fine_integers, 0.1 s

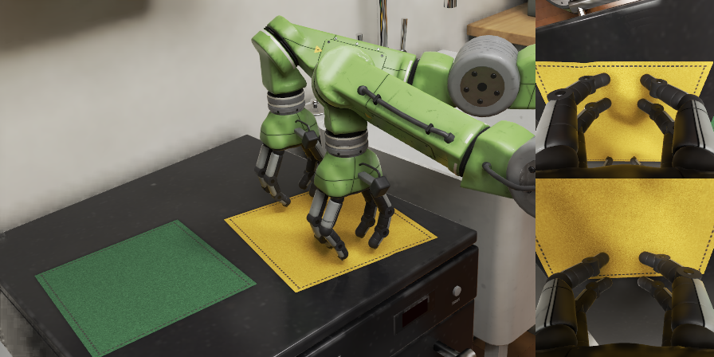R 673 -342 877, 0 0 -100, 85 52 0, 36, tips 19 -26 147, 18 26 147, -18 26 147, -18 -26 147. L 575 -180 876, 0 0 -100, 85 53 0, 36, tips 18 26 147, 18 -26 147, -18 -26 147, -18 26 147. Camera 547 741 1452, 14 -88 -45, -99 -11 -10
67276,-34248,87718,-15339,-27410,32,3590,1881,-2633,14657,1842,2556,14680,-1842,2557,14680,-1842,-2586,14683,57485,-18027,87628,-15282,-27439,35,3628,1842,2633,14663,1842,-2595,14675,-1842,-2594,14674,-1842,2593,14674

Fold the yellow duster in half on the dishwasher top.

67158,-34116,87580,-15134,-27604,49,3622,1870,-2638,14732,1842,2597,14699,-1842,2597,14699,-1842,-2595,14698,56858,-17920,87604,-15154,-27493,30,3693,1842,2631,14668,1842,-2619,14692,-1842,-2618,14692,-1842,2617,14692
